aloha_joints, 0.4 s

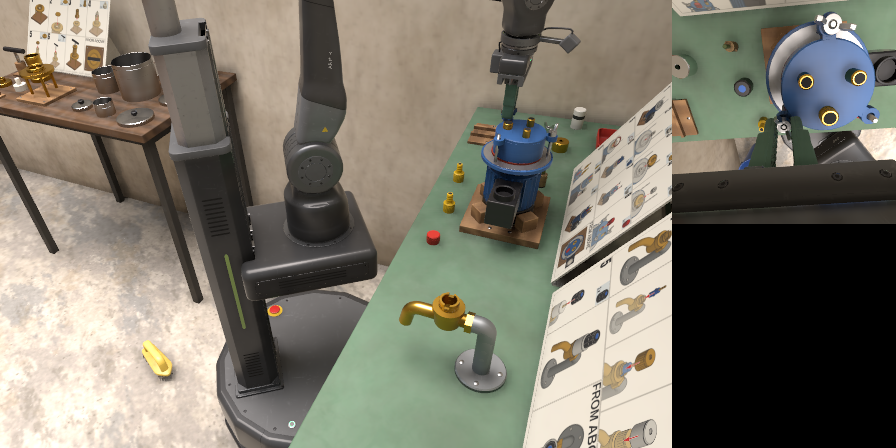R joints 3 14 88 0 79 -146, 452 -81 987, 0 1 -100, -59 -81 0, 14. Torso joints 320. Base. Camera -49 -948 1459, 12 78 -61, 98 -20 -6
[0.044, 0.237, 1.531, 0.005, 1.374, -2.553, 0.13, 0.320, 0.000, 0.000, 0.000]

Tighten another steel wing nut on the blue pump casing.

[0.043, 0.235, 1.531, 0.004, 1.372, -1.622, 0.06, 0.320, 0.000, 0.000, 0.000]
